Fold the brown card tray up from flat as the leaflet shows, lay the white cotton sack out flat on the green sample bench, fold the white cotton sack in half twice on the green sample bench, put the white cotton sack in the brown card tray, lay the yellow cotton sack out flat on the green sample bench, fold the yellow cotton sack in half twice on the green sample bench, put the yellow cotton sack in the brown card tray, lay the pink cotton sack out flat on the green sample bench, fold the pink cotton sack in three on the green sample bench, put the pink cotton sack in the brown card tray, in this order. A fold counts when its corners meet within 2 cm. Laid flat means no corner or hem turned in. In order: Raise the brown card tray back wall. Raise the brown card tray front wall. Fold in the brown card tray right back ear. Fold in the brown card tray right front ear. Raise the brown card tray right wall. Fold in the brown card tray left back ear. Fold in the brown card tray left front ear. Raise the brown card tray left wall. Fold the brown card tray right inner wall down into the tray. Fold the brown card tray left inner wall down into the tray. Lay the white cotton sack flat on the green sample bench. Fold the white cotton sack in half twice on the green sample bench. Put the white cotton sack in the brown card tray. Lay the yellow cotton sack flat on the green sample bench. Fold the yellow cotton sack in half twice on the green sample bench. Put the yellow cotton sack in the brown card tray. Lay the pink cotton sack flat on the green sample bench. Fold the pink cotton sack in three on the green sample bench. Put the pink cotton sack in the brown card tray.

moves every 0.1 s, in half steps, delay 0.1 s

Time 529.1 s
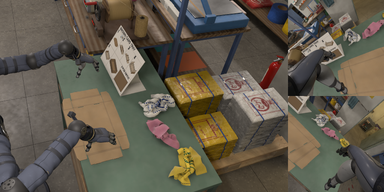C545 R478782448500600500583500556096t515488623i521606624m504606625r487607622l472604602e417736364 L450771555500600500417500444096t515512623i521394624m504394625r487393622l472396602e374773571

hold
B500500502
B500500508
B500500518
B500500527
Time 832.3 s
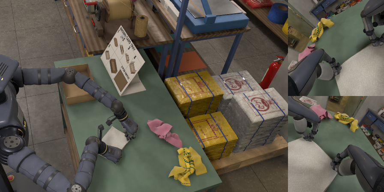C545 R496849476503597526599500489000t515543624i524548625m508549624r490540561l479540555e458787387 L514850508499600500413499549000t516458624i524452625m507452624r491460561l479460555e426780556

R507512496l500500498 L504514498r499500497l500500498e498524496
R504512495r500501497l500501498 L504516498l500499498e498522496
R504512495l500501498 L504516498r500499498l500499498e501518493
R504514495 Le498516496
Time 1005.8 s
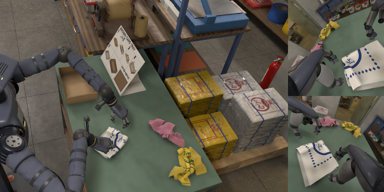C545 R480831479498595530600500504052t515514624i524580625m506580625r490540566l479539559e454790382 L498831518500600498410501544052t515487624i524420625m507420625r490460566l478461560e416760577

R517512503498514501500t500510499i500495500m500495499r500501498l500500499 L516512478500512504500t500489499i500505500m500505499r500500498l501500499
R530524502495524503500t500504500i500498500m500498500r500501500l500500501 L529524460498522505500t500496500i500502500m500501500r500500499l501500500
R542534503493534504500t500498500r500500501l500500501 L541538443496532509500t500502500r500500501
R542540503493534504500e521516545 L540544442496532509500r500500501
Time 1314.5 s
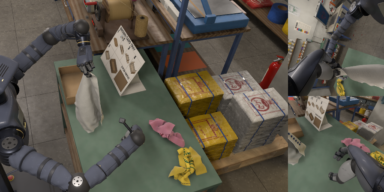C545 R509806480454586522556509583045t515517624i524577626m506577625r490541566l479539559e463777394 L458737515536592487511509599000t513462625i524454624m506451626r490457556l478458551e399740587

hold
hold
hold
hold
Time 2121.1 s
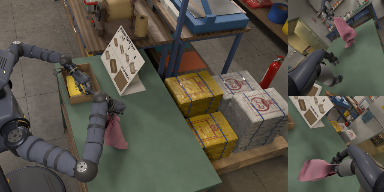C545 R491785496499600499567501574000t515539625i525553626m506556624r490543556l478542551e469758400 L445819562530593477426538556035t515478624i524428626m506428625r490460566l478461560e339786612

R490498543500492500500 L473500527501492502500 B500500479
R491500540500492500500 L473500527500492500500 B500500479
R493500539500492500500e511490530 L472500525500492500500 B500500480
R492500538500492500500e510488533 L474500524500492500500 B500500481
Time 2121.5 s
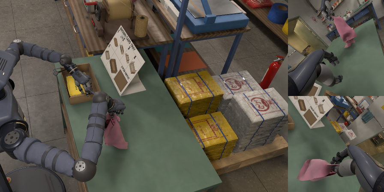C545 R491785496499600499567501574000t515539625i525553626m506556624r490543556l478542551e468757400 L445819562529593477426537555035t515478624i524428626m506428625r490460566l478461560e339785613

R492498538502492499500 L476500523500492500500 B500500483
R494498537502492499500 L476500523500492500500 B500500484
R493500535500492500500 L478498523500494500500 B500500484
R493500530500494500500 L479500520500494500500 B500500485
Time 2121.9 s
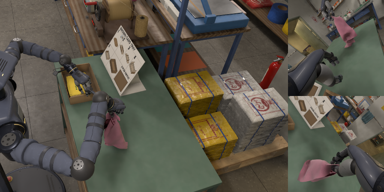C545 R491785497500600499566501575000t515539625i525553626m506556624r490543556l478542551e466755401 L444819563530593477425537555035t515478624i524428626m506428625r490460566l478461560e338782614

R494500528500494500500 L480500519500494500500 B500500487
R494500528500494500500 L482500518500494500500 B500500488
R496500527500496500500 L483500515500494500500 B500500489
R496500522500496500500 L485500514 B500500490
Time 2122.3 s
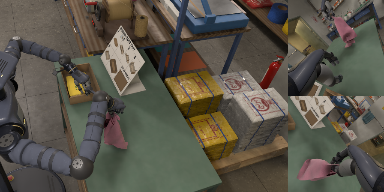C545 R490785497499600499566501575000t515539625i525553626m506556624r490543556l478542551e465755401 L444819563530593478425538555035t515478624i524428626m506428625r490460566l478461560e338780615

R497500520500496500500 L485500514500496500500 B500500492
R496498518502496499500 L487500514500496500500 B500500493
R497498515502496499500 L489500510500496500500 B500500495
R496500513500496500500 L490500507 B500500496
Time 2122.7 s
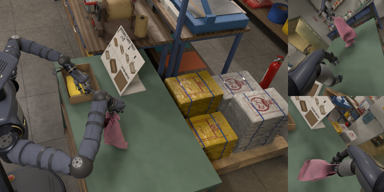C545 R490785498500600499566501575000t515539625i525553626m506556624r490543556l478542551e464755402 L443819564530593478425538554035t515478624i524428626m506428625r490460566l478461560e337778615

R497500513 L492500506500498500500 B500500497
R498500510 L494500505
R498500505500498500500 L496500505
R499500503 L497500504500498500500
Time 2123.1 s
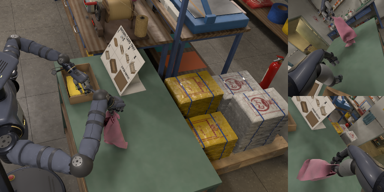C545 R490785500499600499565501576000t515539625i525553626m506556624r490543556l478542551e464755404 L442819565531593478424538553035t515478624i524428626m506428625r490460566l478461560e336777615

R499498503
L498500501
hold
R500500500
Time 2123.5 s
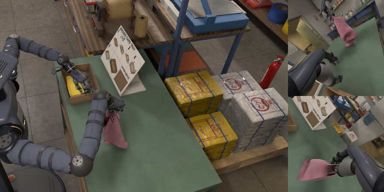C545 R490785500499600499564501577000t515539625i525553626m506556624r490543556l478542551e465755404 L442819565531593478424538553035t515478624i524428626m506428625r490460566l478461560e335777614

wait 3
R500498500 L500498500
R500492500e500492500 L500492500e500492500
R500480500e500480500 L500482500e500482500
R499470498e500470500 L500470500e500470500
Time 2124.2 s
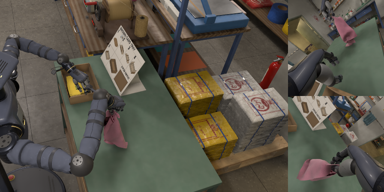C545 R490784501499600499564501577000t515539625i525553626m506556624r490543556l478542551e465754404 L442818566531593478424538553035t515478624i524428626m506428625r490460566l478461560e335776614

R499460498e500462500 L499460498e500462500
R500450500e500456500 L499450498e500456500
R500446500e499452503 L500446500e500454500
R498456501e500458500 L500454500e500458500
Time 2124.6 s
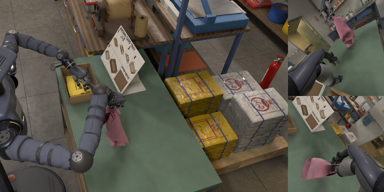C545 R490775501499600499564501577000t515539625i525553626m506556624r490543556l478542551e465746404 L442810565531593478424538553035t515478624i524428626m506428625r490460566l478461560e335768614

R498460501e500458500 L500458500e500460500
R500458500e500458500 L500458500e500458500
R500456500e500458500 L500458500e500458500
R499458498e500458500 L500458500e500458500
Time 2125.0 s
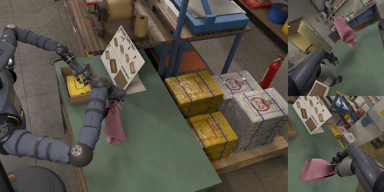C545 R490766501500600499564501577000t515539625i525553626m506556624r490543556l478542551e465736404 L442799566531593478424538553035t515478624i524428626m506428625r490460566l478461560e335759614

R499458498e500458500 L500456500e500458500
R500460500e500460500 L500460500e500458500
R500460500e500460500 L499462498e500460500
R500460500e500460500 L500460500e500460500
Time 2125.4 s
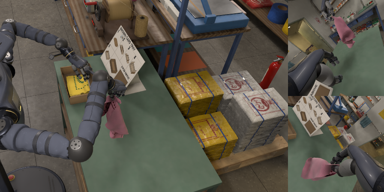C545 R490757500499600499564501577000t515539625i525553626m506556624r490543556l478542551e465727404 L442791566531593478424538553035t515478624i524428626m506428625r490460566l478461560e335750614

R500460500e500460500 L500460500e500460500
R500460500e500460500 L500460500e500460500
R500460500e500460500 L500460500e500460500
R500460500e500460500 L500460500e500460500
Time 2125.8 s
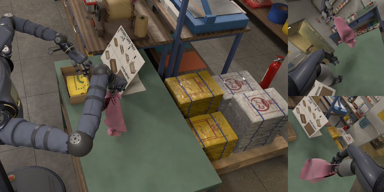C545 R490749501499600499564501577000t515539625i525553626m506556624r490543556l478542551e465719404 L442783566531593478424538553035t515478624i524428626m506428625r490460566l478461560e335741614

R500462500e500460500 L500462500e500460500
R499466498e499462498 L500466500e500460500
R497474499e501468497 L500474500e500466500
R500486500e502482499 L500486500e503480501
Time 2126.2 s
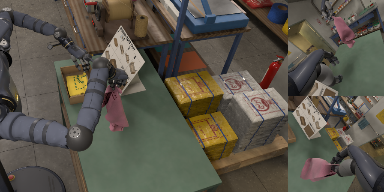C545 R490739501499600499564501577000t515539625i525553626m506556624r490543556l478542551e465710404 L442773566531593478424538553035t515478624i524428626m506428625r490460566l478461560e335732614

hold
L500498500
R500496500
hold
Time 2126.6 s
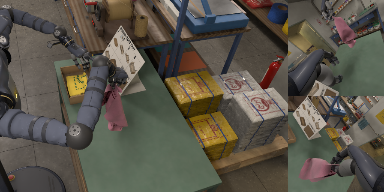C545 R490738501499600499564501577000t515539625i525553626m506556624r490543556l478542551e465708404 L442772566531593478424538553035t515478624i524428626m506428625r490460566l478461560e335729614

hold
hold
hold
hold
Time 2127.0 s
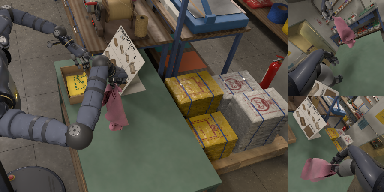C545 R490738501499600499564501577000t515539625i525553626m506556624r490543556l478542551e465708404 L442772566531593478424538553035t515478624i524428626m506428625r490460566l478461560e335729614

hold
hold
hold
hold
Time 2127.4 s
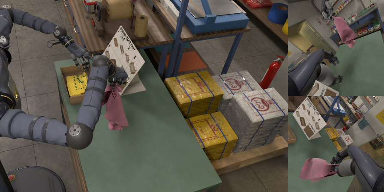C545 R490738501499600499564501577000t515539625i525553626m506556624r490543556l478542551e465708404 L442772566531593478424538553035t515478624i524428626m506428625r490460566l478461560e335729614

hold
hold
hold
hold
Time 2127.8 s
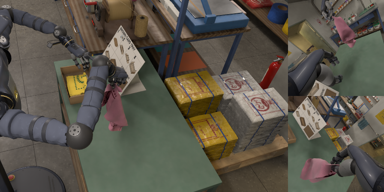C545 R490738501499600499564501577000t515539625i525553626m506556624r490543556l478542551e465708404 L442772566531593478424538553035t515478624i524428626m506428625r490460566l478461560e335729614

hold
hold
hold
hold
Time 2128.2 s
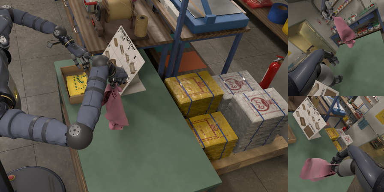C545 R490738501499600499564501577000t515539625i525553626m506556624r490543556l478542551e465708404 L442772566531593478424538553035t515478624i524428626m506428625r490460566l478461560e335729614

hold
hold
hold
hold
